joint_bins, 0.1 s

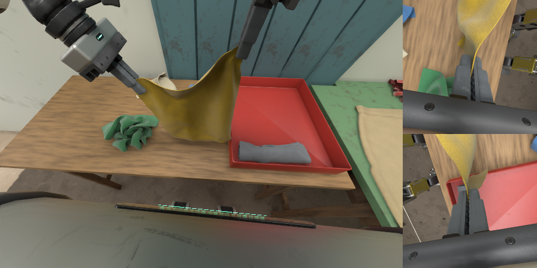R joints 107 27 -74 102 112 -101 -10, 371 -46 1146, 0 14 -99, 100 3 1, 2. L joints 92 68 -76 122 114 -79 -33, 359 175 1057, 2 -47 -88, -100 -3 -1, 2. Torso joints 411. Base. Head 5 58. Camera 109 6 1269, 53 5 -85, 9 -100 0

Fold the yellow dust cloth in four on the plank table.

127 128 127 130 127 128 128 9 143 120 119 123 130 117 134 1 127 128 128 128 128 128
